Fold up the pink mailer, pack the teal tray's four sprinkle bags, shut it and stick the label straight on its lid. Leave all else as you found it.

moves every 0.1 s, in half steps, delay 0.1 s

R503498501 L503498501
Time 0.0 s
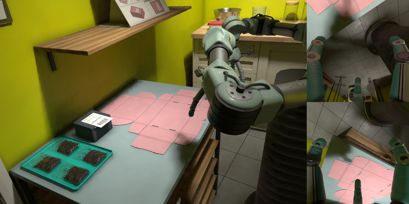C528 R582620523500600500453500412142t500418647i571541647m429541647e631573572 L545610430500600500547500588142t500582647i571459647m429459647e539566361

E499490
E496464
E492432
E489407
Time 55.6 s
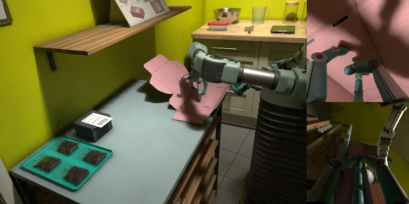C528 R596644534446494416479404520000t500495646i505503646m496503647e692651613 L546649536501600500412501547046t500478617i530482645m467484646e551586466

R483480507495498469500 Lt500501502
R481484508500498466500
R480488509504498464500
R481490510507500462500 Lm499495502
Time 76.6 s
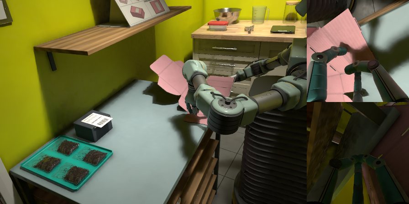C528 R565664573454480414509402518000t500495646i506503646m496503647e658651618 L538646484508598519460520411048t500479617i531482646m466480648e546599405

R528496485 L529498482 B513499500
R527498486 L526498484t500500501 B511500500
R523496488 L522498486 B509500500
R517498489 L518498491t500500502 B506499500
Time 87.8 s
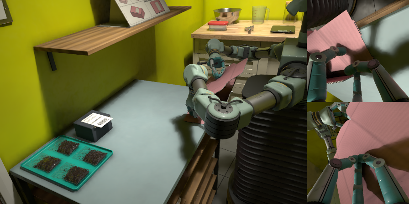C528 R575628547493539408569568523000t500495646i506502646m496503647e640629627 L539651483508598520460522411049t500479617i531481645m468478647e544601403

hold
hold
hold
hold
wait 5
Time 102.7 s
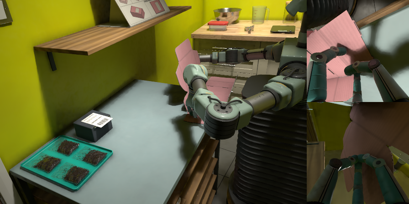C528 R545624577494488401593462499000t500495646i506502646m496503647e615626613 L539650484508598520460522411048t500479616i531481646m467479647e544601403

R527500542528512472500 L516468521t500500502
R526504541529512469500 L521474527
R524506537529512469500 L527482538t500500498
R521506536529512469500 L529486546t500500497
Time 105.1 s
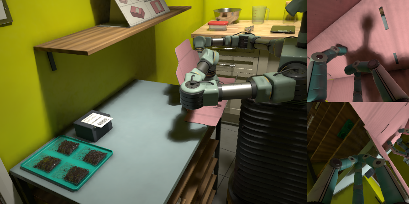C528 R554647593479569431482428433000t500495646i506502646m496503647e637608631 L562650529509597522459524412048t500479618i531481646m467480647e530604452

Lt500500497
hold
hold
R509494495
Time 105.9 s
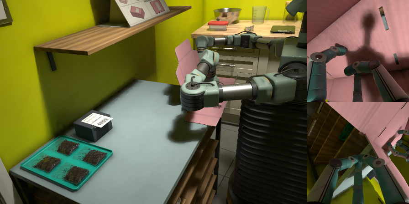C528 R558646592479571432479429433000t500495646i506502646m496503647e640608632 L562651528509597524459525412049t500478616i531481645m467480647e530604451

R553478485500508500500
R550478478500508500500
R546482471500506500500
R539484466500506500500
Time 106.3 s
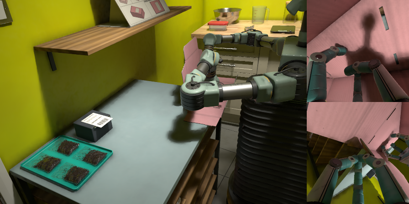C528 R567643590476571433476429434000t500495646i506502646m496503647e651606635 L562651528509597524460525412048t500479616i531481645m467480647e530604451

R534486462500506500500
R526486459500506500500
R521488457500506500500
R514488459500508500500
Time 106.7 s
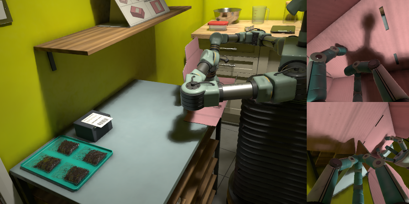C528 R573641583473571435473429435000t500495646i506502646m496503647e657606637 L562651528509597524460525412048t500478616i531481645m467480647e530604451

R510488459497508499500
R504490460497512499500
R501492459500518500500
R497496461500522500500
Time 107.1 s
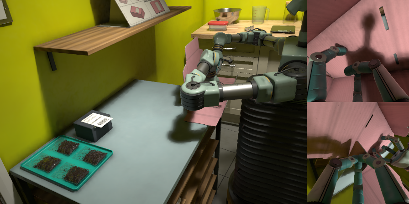C528 R574639575468570437468429438000t500495646i506502646m496503647e658606637 L562651528509597524460525412048t500479616i531481645m467480647e530604451

R493496461500524500500
R489498463500526500500
R488498464500526500500
R487500466500526500500
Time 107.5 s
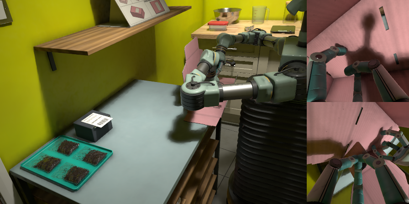C528 R572639569458571443458429443000t500495646i506502646m496503647e657606637 L562651528509597524460525412048t500479616i531481645m467480647e530604451

R483502468500524500500
R477504469500520500500
R476502472500516500500e468498494
R482500483
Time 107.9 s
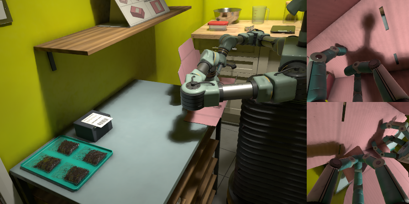C528 R568640564451571449451429449000t500495646i506502646m496503647e653606636 L562651528509597524460525412049t500478616i531481645m467480647e530604451

hold
hold
hold
R490502494
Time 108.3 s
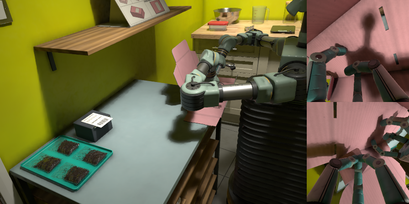C528 R567640563450571450450429450000t500495646i506502646m496503647e651606636 L562651528509597524460525412049t500479616i531481645m467480647e530604451

R484504491
R484502491
hold
hold
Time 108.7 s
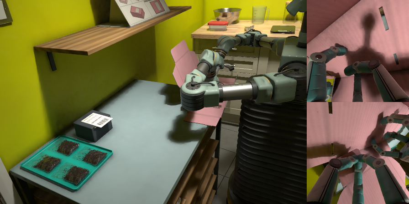C528 R565640561450571449450429450000t500495646i506502646m496503647e649606635 L562651528509597524460525412049t500478616i531481645m467480647e530604451

hold
hold
hold
hold
hold
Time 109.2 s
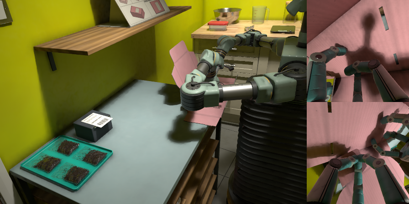C528 R565640562450571449450429450000t500495646i506502646m496503647e649606635 L562651528509597524460525412049t500478616i531481645m467480647e530604451

hold
hold
hold
hold
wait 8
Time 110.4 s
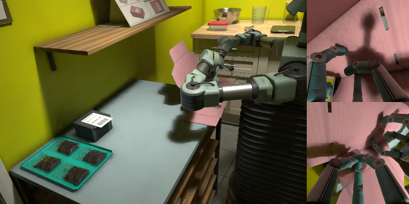C528 R565640562450571449450429450000t500495646i506502646m496503647e649606635 L562651528509597524460525412049t500478616i531481645m467480647e530604451

hold
hold
hold
hold
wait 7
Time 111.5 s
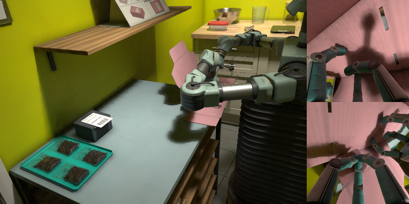C528 R565640562450571449450429450000t500495646i506502646m496503647e649606635 L562651528509597524460525412049t500478616i531481645m467480647e530604451

hold
hold
hold
hold
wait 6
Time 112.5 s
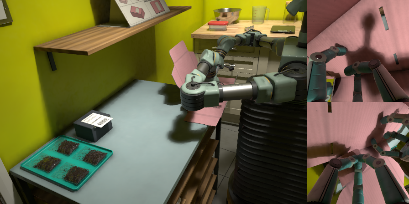C528 R565640562450571449450429450000t500495646i506502646m496503647e649606635 L562651528509597524460525412049t500478616i531481645m467480647e530604451

hold
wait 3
R511496508500494500500
R522494520500488500500
R537490535500480500500
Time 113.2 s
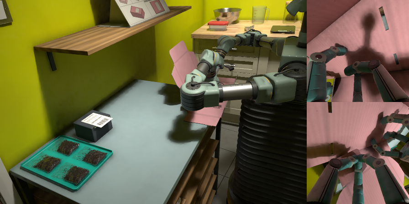C528 R565640562451571449451429449000t500495646i506502646m496503647e649606635 L562651528509597524460525412049t500478616i531481645m467480647e530604451

R546490544500472500500
R547492554498468501500
R544494563498468501500
R543496563500470500500
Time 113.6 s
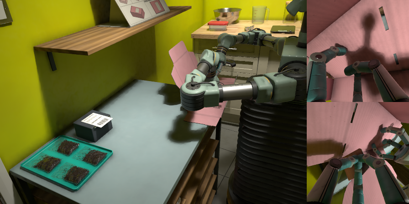C528 R573639569459571442459429443000t500495646i506502646m496503647e658606637 L562651528509597524460525412049t500479616i531481645m467480647e530604451

R542496562500472500500
R549496553500480500500
R557498544
R570498531
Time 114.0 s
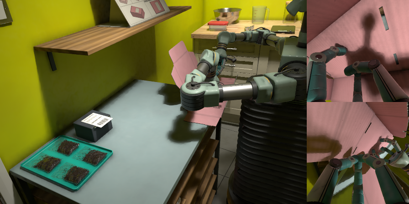C528 R581638580469570436469429437000t500495646i506502646m496503647e666605638 L562651528509597524460525412049t500478616i531481645m467480647e530604451

R577500518
R577504505500498500500
R571508492496498502500
R570512483493496504500
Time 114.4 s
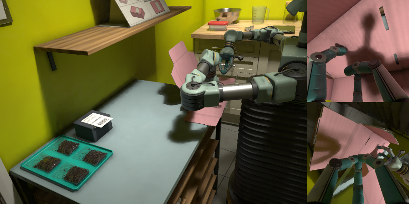C528 R596639584470570435470428437000t500495646i506502646m496503647e684605638 L562651528509597524460525412048t500479616i531481645m467480647e530604451

R572514478490496503500
R573516475488496504500
R568518471487496505500
R560518468488496504500
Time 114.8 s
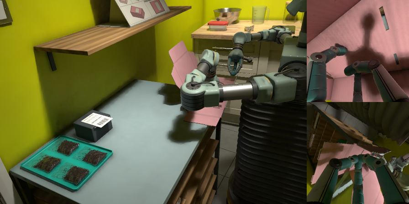C528 R609642581469565430474424441000t500495646i506502646m496503647e698604635 L562651528509597524460525412048t500478616i531481645m467480647e530604451

R550516462
R540514447496498502500
R529514435
R517510434
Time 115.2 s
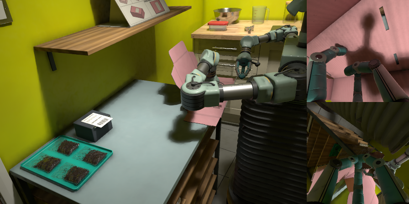C528 R617644574469561427476421444000t500495646i506502646m496503647e703603633 L562651529509597524460525412048t500478616i531481645m467480647e530604451

R510506445
R502502465
R501500484
hold
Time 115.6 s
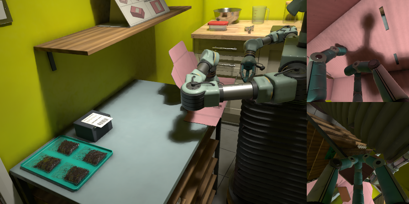C528 R619646564469561427476421444000t500495646i506502646m496503647e702604633 L562651528509597524460525412048t500479616i531481645m467480647e530604451

hold
R490496503
R477494508
R465488516504502498500
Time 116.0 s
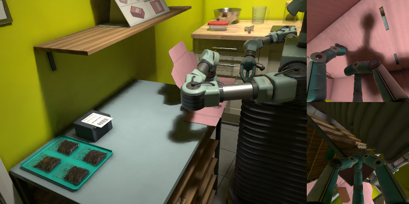C528 R618646565469561427476421444000t500495646i506502646m496503647e701605634 L562651528509597524460525412048t500478616i531481645m467480647e530604451

R463484524505502497500
R460482528507502496500e461496512
R458484527508502498500
R452486521508502498500
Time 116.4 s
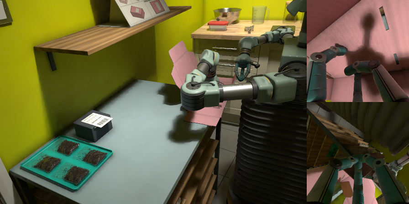C528 R611643570470564430474423441000t500495646i506502646m496503647e694605636 L562651529509597524460525412048t500479616i531481645m467480647e530605451

R449486515507502496500
R449486507507502496500
R450486499510502497500
R453488493508502498500
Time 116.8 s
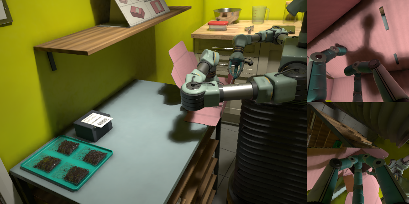C528 R602642572471568433472427438000t500495646i506502646m496503647e684605637 L562651529509597524460525412048t500478616i531481645m467480647e530604451

R455488488505502497500
R458490481504502498500
R460492476
R464494474502494499500
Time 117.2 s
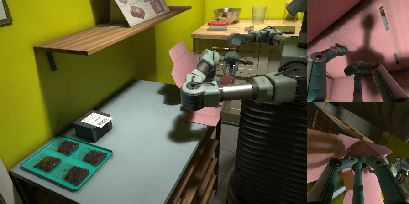C528 R594640569471570435471429436000t500495646i506502646m496503647e674605638 L562651528509597524460525412048t500479616i531481645m467480647e530604451

R468496474500488500500
R473496474500480500500
R476498472500476500500
R480498467500474500500
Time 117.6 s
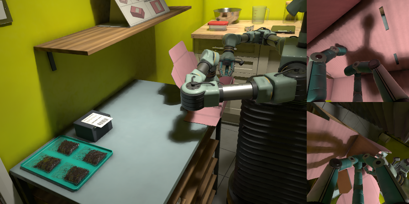C528 R590640565477570433476429434000t500495646i506502646m496503647e666605638 L562651529509597524460525412048t500478616i531481645m467480647e530604451

R482498466501474502500
R486500465501474502500
R490500464500476500500
R495500464500480500500
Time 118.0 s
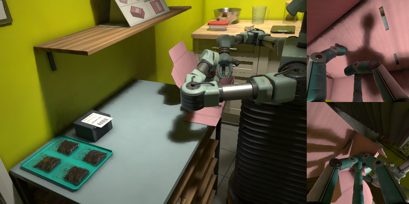C528 R587640559487571430488429431000t500495646i506502646m496503647e655606637 L562651528509597524460525412048t500479616i531481645m467480647e530604451

R499500464500484500500
R504500464500490500500
R505500466
R504500478
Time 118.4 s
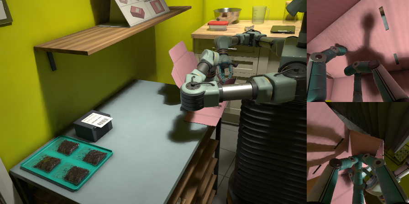C528 R587640553494570429494429430000t500495646i506502646m496503647e647607635 L562651528509597524460525412049t500478616i531481645m467480647e530604451

hold
hold
hold
hold
hold
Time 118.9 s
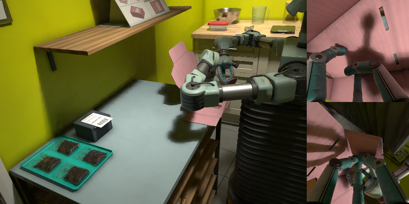C528 R587640551494570429494429430000t500495646i506502646m496503647e647607634 L562651528509597524460525412049t500479616i531481645m467480647e530604451

hold
hold
hold
hold
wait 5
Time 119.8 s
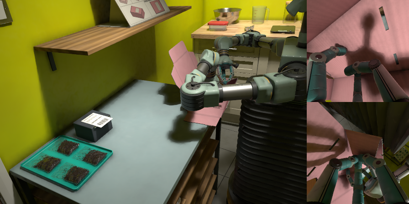C528 R587640551494570429494429430000t500495646i506502646m496503647e647607634 L562651528509597524460525412049t500479616i531481645m467480647e530604451

hold
hold
hold
hold
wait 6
